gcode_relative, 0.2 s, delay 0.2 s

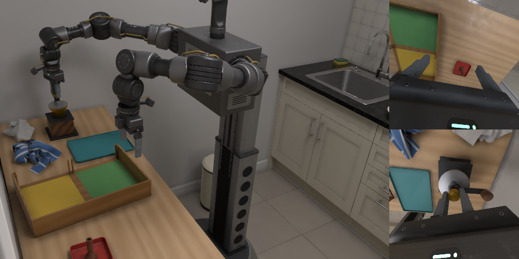R 599 -536 215, 0 0 -100, 28 -96 0, 26. L 538 233 327, 0 0 -100, 0 100 0, 110. Base. Camera 957 1265 1010, -48 -73 -49, -85 52 5

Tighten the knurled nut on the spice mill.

T1 G91 G1 X0.0 Y0.0 Z0.0 A0.1 B-0.2 C-25.7 S0.3
